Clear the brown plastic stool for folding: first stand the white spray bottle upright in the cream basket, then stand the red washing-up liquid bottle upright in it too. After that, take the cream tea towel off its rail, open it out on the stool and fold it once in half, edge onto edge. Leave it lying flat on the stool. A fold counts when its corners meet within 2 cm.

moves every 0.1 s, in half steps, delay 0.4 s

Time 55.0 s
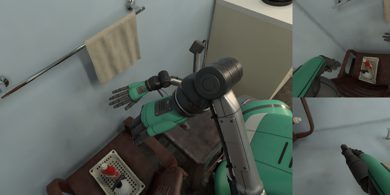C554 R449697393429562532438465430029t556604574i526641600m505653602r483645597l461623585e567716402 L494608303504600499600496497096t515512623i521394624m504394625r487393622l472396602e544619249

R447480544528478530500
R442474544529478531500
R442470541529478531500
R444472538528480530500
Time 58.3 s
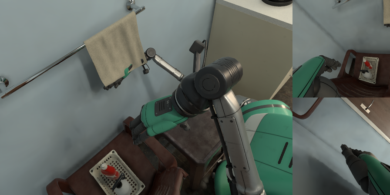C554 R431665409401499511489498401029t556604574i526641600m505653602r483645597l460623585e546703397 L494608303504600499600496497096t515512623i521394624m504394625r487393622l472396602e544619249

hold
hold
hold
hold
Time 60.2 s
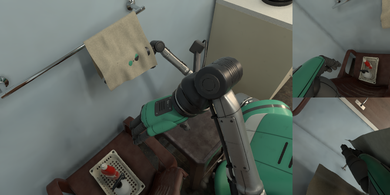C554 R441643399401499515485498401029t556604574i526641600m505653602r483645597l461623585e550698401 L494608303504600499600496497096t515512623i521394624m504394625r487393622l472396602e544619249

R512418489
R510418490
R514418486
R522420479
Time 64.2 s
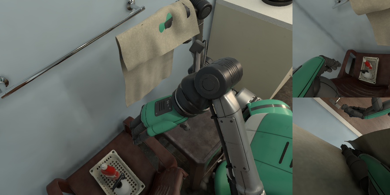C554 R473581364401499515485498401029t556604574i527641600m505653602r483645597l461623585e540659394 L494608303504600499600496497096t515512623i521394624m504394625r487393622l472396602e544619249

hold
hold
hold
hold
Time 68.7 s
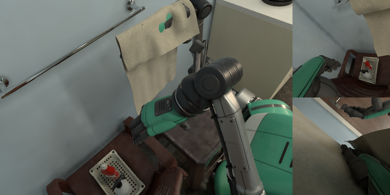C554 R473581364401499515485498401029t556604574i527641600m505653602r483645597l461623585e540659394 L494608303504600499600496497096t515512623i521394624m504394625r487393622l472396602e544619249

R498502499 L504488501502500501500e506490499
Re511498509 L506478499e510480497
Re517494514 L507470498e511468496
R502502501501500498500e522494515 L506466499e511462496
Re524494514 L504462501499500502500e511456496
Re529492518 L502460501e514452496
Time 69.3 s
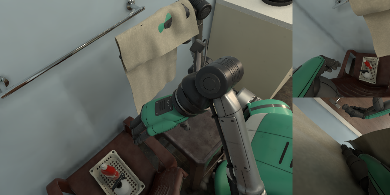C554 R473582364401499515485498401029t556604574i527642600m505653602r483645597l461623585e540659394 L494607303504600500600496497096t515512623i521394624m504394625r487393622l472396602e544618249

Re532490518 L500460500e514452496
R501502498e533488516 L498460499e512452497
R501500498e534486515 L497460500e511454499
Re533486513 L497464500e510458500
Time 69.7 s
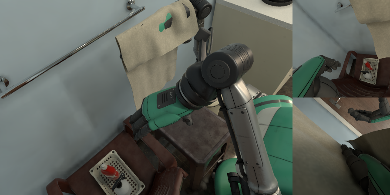C554 R473581364401499515485498401029t556604574i527642600m505653602r483645597l461623585e545657398 L495599303503600499600497497096t515512623i521394624m504394625r487393622l472396602e548608248

R500498500e530486511 L497470500e508462499
R500500500e522490507 L496476499501500498500e507470501
R500498500500500500500e516490505 L496482499e506478502
R501498498e510494503 L494492501e502488501
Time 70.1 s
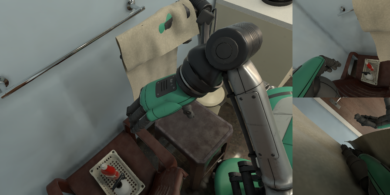C554 R473581364401499515485498401029t556604574i527642599m505653602r483645597l461623585e553654401 L495591303503600499600497497096t515512623i521394624m504394625r487393622l472396602e551598248

hold
L498498499
hold
hold
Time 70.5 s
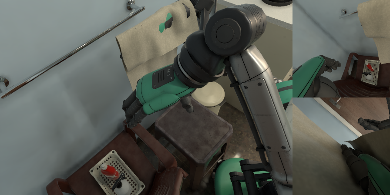C554 R473581364401499515485498401029t556604574i527642599m505653602r483645597l461623585e556653402 L495587303504600500600496497096t515512623i521394624m504394625r487393622l472396602e552593248

hold
hold
R500498500 L502498501
hold
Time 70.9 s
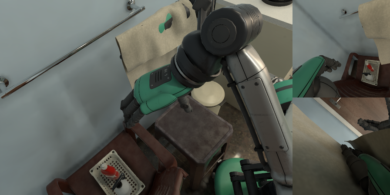C554 R473581364401499515485498401029t556604574i527642599m505653602r483645597l461623585e557652402 L494587303504600500600496497096t515512623i521394624m504394625r487393622l472396602e552593248

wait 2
R508512503
R517532508498500499500
R529560518495500496500
R538582523495500493500
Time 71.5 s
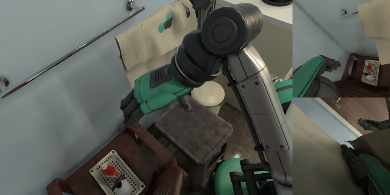C554 R473581364401499515485498401029t556604574i527642599m505653602r483645597l461623585e556652402 L494587303504600500600496497096t515512623i521394624m504394625r487393622l472396602e552593248

R543596524495500493500e573572527
R545600521495500493500e543602494
R547610525493502492500e534622471
R551620533495502491500e548628459
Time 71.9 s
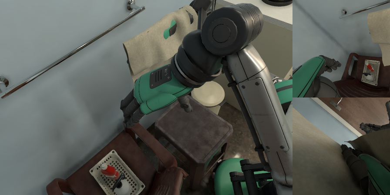C554 R479593367401502515485496401029t556604574i527642599m505653602r483645597l461623585e567660407 L494587303504600500600496497096t515512623i521394624m504394625r487393622l472396602e552593248

R555632536495502491500i500502497e565628447
R560634537493502489500e585618442
R562630531493502489500e592604433
R563622527493502489500
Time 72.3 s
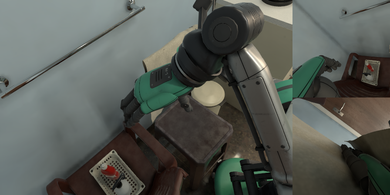C554 R488616372401506514485493401029t556604574i527642599m505653602r483645597l461623585e576684403 L494587303504600500600496497096t515512623i521394624m504394625r487393622l472396602e552593248

R567616522492502488500
R570608518492502488500
R573602515490500490500
R574600510490498490500
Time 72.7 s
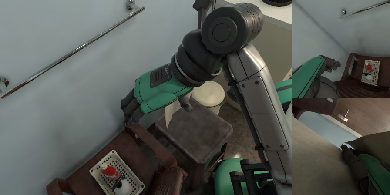C554 R500639378402511514484489402029t556604574i527641600m505653602r483645597l461623585e589702393 L494586303504600500600496497096t515512623i521394624m504394625r487393622l472396602e552593249

R573598507490498490500e605510420
R573594505490500490500e616492429
R570590502490500490500e597486424
R565586495490500490500e570486418
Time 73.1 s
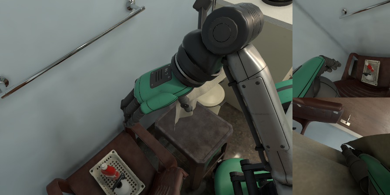C554 R516665381403519513483483403029t556604574i527641600m505653602r483645597l461623585e611717368 L494586303504600500600496497096t515512623i521394624m504394625r487393622l472396602e552593249

R558580482490498490500e577470429
R552574473490498490500e595450448
R549568467490500490500e601434460
R546564465490500490500e587432465
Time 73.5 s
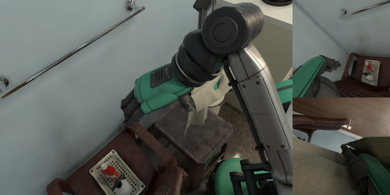C554 R529681381404525512483479404029t556604574i527641600m505653602r483645597l461623585e628716356 L494586303504600500600496497096t515512623i521394624m504394625r487393622l472396602e552593249

R541560464490500490500e572434470
R537556466492500491500e560436479
R534554471492500491500e550440491
R526552477491498493500e539452503
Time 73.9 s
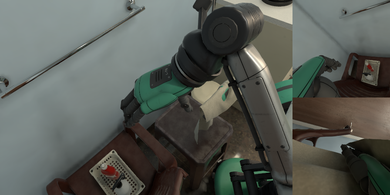C554 R540697375406533510481473406029t556604574i527641600m505653602r483645597l461623585e645707343 L494586303504600500600496497096t515512623i521394624m504394625r487393622l472396602e552593248

R516554487490498490500e525466523
R501556498490500490500e517474549
R487560513490500487500e506490566 L500500500
R477564525488500486500e488512570
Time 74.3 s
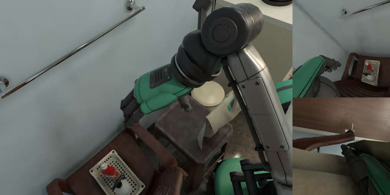C554 R548710368408539507479468408029t556604574i527641600m505653602r483645597l461623585e660691338 L494586303504600500600496497096t515512623i521394624m504394625r487393622l472396602e552593249

R470562535488500486500e471530562
R464560538490500487500e461542548
R463560540490500487500e454544545
R463560540488500486500
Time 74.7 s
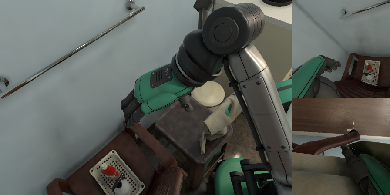C554 R547722369411546504477464410029t556604574i527641600m505653602r483645597l461623585e662688346 L494586303504600500600496497096t515512623i521394624m504394625r487393622l472396602e552593248

R462558541488500486500
R462558541490502484500
R462558541488502483500
R460560540485502483500
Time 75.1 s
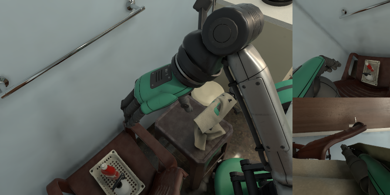C554 R540735377416554500474458413029t556604574i527641600m505653602r483645597l461623585e655696357 L494587303504600500600496497096t515512623i521394624m504394625r487393622l472396602e552593248

R460560540484502482500
R462558541482502481500
R461558543481500479500
R459558542479500478500e419510548
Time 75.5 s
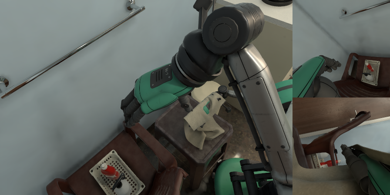C554 R531749386423564493468453418029t556604574i527641600m505653602r483645597l461623585e641704370 L494586303504600500600496497096t515512623i521394624m504394625r487393622l472396602e552593248

R458558543479502478500e413506545
R458558546477502477500
R459554544477502477500
R463546540480502477500
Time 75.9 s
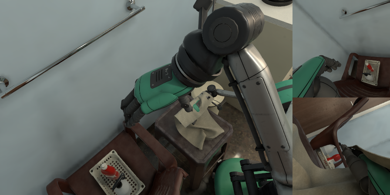C554 R524761394431571485462447425029t556604574i527641600m505653602r483645597l461623585e630707377 L494586303504600500600496497096t515512623i521394624m504394625r487393622l472396602e552593248

R471536533485502480500
R481526523490502487500
R489514514493502492500
hold
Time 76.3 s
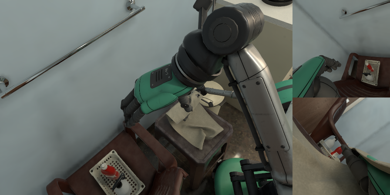C554 R516774403444578471451441436029t556604574i527642600m505653602r483645597l461623585e603708387 L494586303504600500600496497096t515512623i521394624m504394625r487393622l472396602e552593248

R499502502
hold
hold
hold
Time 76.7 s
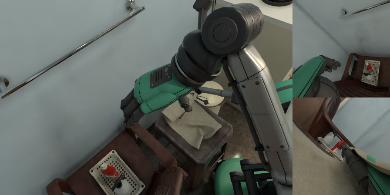C554 R513777406448579467447440440029t556604574i527642600m505653602r483645597l461623585e591706389 L494586303504600500600496497096t515512623i521394624m504394625r487393622l472396602e552593248

R508492493505500504500
R515482484509500507500
R528466471514498514500
R536452462519498521500
R543444455524498524500
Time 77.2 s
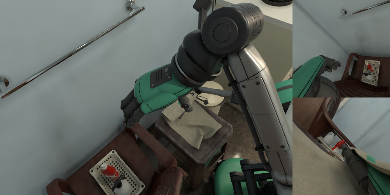C554 R513777406449579467447440440029t556604574i527642599m505653602r483645597l461623585e591706389 L494586303504600500600496497096t515512623i521394624m504394625r487393622l472396602e552593248

R545438454523500526500e613492470
R545436454523498526500
R543434455523498523500
R542434457523498523500
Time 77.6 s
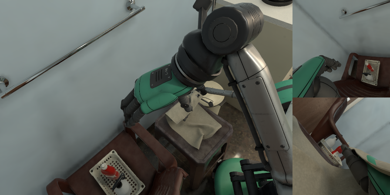C554 R518770400441577477454443432029t556604574i527642599m505653602r483645597l461623585e610708386 L494586303504600500600496497096t515512623i521394624m504394625r487393622l472396602e552593249

R541434458520500523500
R540436460518498522500
R540436460518498519500e559476455
R537436460515498517500e555472457
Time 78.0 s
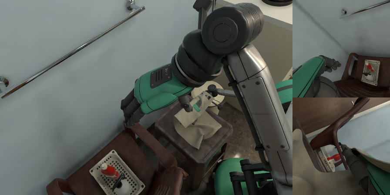C554 R528755390428568490464451421029t556604574i527642599m505653602r483645597l461623585e636705376 L494586303504600500600496497096t515512623i521394624m504394625r487393622l472396602e552593249

R536436462512500517500e552470457
R534436463512500517500e552460467
R534438463512498514500e549456470
R530438465512498514500e541462464
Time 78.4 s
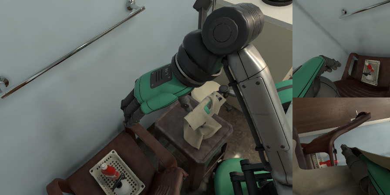C554 R536741382419559498471457414029t556604574i527642599m505653602r483645597l461623585e649699366 L494586303504600500600496497096t515512623i521394624m504394625r487393622l472396602e552593248

R528442468510498513500e535470459
R523444475508500512500e527474460
R519446479507500511500e520478462
R517448482507500511500e516480467
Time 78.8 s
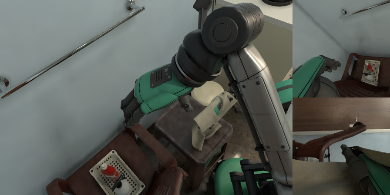C554 R541729375414551503475462411029t556604574i527642599m505653602r483645597l461623585e657693360 L494586303504600500600496497096t515512623i521394624m504394625r487393622l472396602e552593248

R515454484507498511500e515482471
R510464487
R506476492503500505500
R505490497
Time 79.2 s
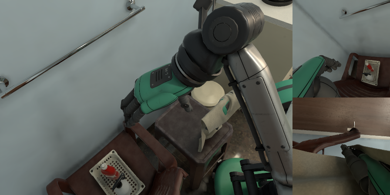C554 R546717370410544506477466409029t556604574i527642599m505653602r483645597l461623585e663687352 L494586303504600500600496497096t515512623i521394624m504394625r487393622l472396602e552593248

R501496498
hold
hold
hold
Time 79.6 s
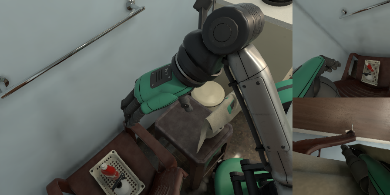C554 R548710368408539507479469407029t556604574i527642599m505653602r483645597l461623585e665684346 L494586303504600500600496497096t515512623i521394624m504394625r487393622l472396602e552593248

hold
hold
hold
hold
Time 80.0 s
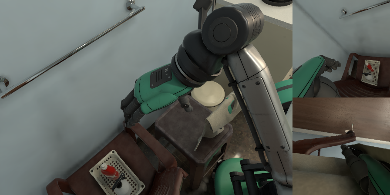C554 R548710368408539507479468407029t556604574i527642599m505653602r483645597l461623585e665684346 L494586303504600500600496497096t515512623i521394624m504394625r487393622l472396602e552593248

hold
hold
hold
hold
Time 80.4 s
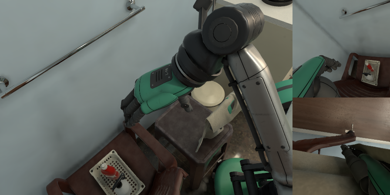C554 R548710368408539507479468407029t556604574i527642599m505653602r483645597l461623585e665684346 L494586303504600500600496497096t515512623i521394624m504394625r487393622l472396602e552593248

hold
hold
hold
Ri500501498
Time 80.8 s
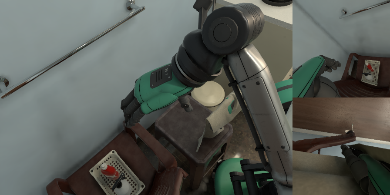C554 R548710368408539507479468407029t556604574i527642599m505653602r483645597l461623585e665684346 L494586303504600500600496497096t515512623i521394624m504394625r487393622l472396602e552593248

hold
Ri500502497
Ri500503497
hold
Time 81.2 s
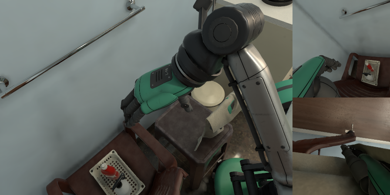C554 R548710368408539507479468407029t556604574i527642599m505653602r483645597l461623585e665684346 L494586303504600500600496497096t515512623i521394624m504394625r487393622l472396602e552593248

Ri500503497
Ri500502497
hold
hold
Ri500501498
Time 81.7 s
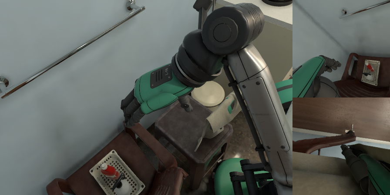C554 R548710368408539507479468407030t556604574i527644597m505653602r483645597l461623585e665684346 L494586303504600500600496497096t515512623i521394624m504394625r487393622l472396602e552593248

Ri500501498
Ri500501498
hold
R500498500
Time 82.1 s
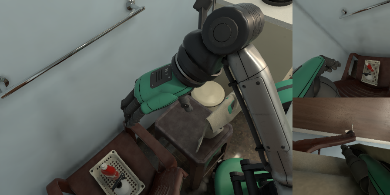C554 R548710368408539507479468407029t556604574i526642599m505653602r483645597l461623585e665684346 L494586303504600500600496497096t515512623i521394624m504394625r487393622l472396602e552593248

R498492503
R495486506503500502500
R494480508505500504500
R492478507503500505500
R492482507503500505500
R495488506
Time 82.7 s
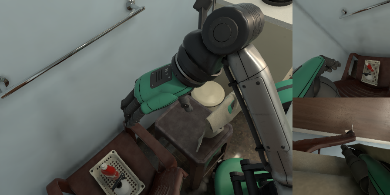C554 R547710368408539507479468407029t556604574i526641600m505653602r483645597l461623585e665684347 L494586303504600500600496497096t515512623i521394624m504394625r487393622l472396602e552593248

hold
hold
hold
hold
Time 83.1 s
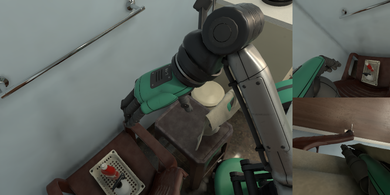C554 R546705370407536508480471406029t556604574i526641600m505653602r483645597l461623585e664685348 L494586303504600500600496497096t515512623i521394624m504394625r487393622l472396602e552593248

hold
hold
hold
hold
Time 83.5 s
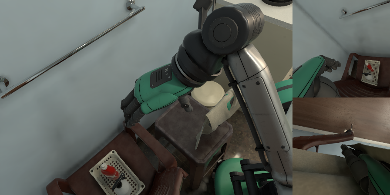C554 R546705370407536508480471406029t556604574i526641600m505653602r483645597l461623585e664685348 L494586303504600500600496497096t515512623i521394624m504394625r487393622l472396602e552593248

hold
hold
hold
hold
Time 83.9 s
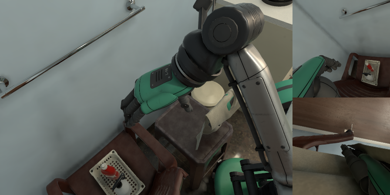C554 R546705370407536508480471406029t556604574i526641600m505653602r483645597l461623585e664685348 L494586303504600500600496497096t515512623i521394624m504394625r487393622l472396602e552593248

hold
hold
hold
hold
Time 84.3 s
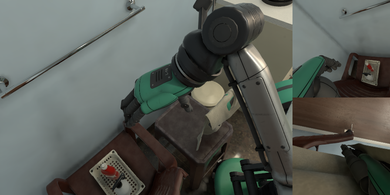C554 R546705370407536508480471406029t556604574i526641600m505653602r483645597l461623585e664685348 L494586303504600500600496497096t515512623i521394624m504394625r487393622l472396602e552593248

hold
hold
hold
hold
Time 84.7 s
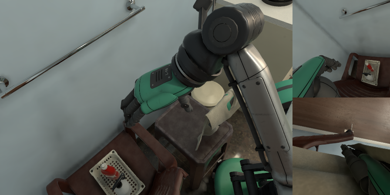C554 R546705370407536508480471406029t556604574i526641600m505653602r483645597l461623585e664685348 L494586303504600500600496497096t515512623i521394624m504394625r487393622l472396602e552593248

hold
hold
hold
hold
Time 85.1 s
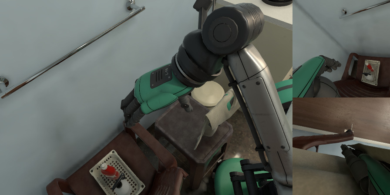C554 R546705370407536508480471406029t556604574i526641600m505653602r483645597l461623585e664685348 L494586303504600500600496497096t515512623i521394624m504394625r487393622l472396602e552593248

hold
hold
hold
hold
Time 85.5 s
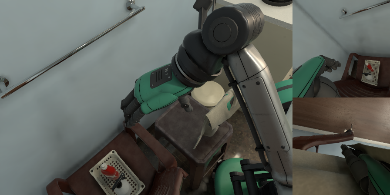C554 R546705370407536508480471406029t556604574i526641600m505653602r483645597l461623585e664685348 L494586303504600500600496497096t515512623i521394624m504394625r487393622l472396602e552593248

hold
hold
hold
hold
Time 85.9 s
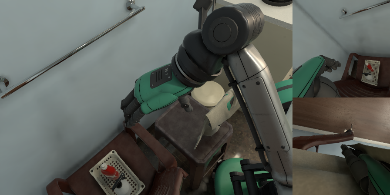C554 R546705370407536508480471406029t556604574i526641600m505653602r483645597l461623585e664685348 L494586303504600500600496497096t515512623i521394624m504394625r487393622l472396602e552593248

hold
hold
R500498500502500501500
R499496502505500504500
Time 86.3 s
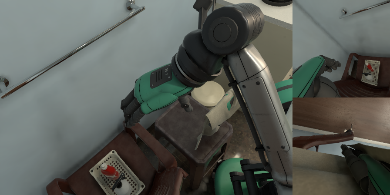C554 R546705370407536508480471406029t556604574i526641600m505653602r483645597l461623585e664685348 L494586303504600500600496497096t515512623i521394624m504394625r487393622l472396602e552593248

R495494506511500506500
R493494509515500510500
R488492511520498513500
R487490513523498516500e493514505
R488490516523500516500
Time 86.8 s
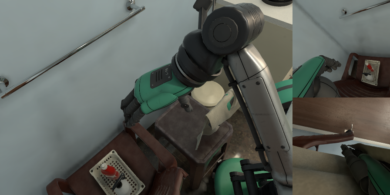C554 R545704371406534509481473406029t556604574i526641600m505653602r483645597l461623585e664686348 L494586303504600500600496497096t515512623i521394624m504394625r487393622l472396602e552593248

R490492513518500512500
R494494508514500508500
R498496503
hold
